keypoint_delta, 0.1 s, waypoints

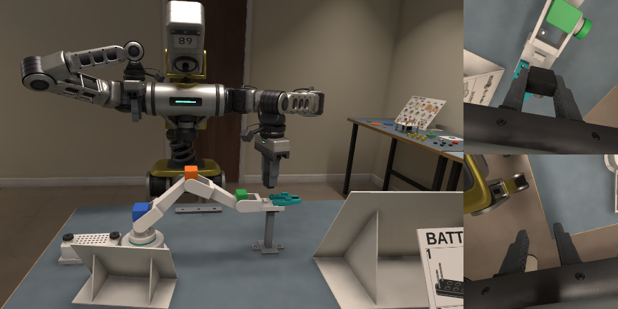R -310 186 1028, 0 100 0, 8 0 -100, 35. L 114 302 795, 2 100 1, -36 0 93, 33. Base. Camera 513, 1 28 96, 100 -4 0

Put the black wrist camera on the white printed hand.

R499500501502499498502499498 L501506495510500468480500527 B500500500
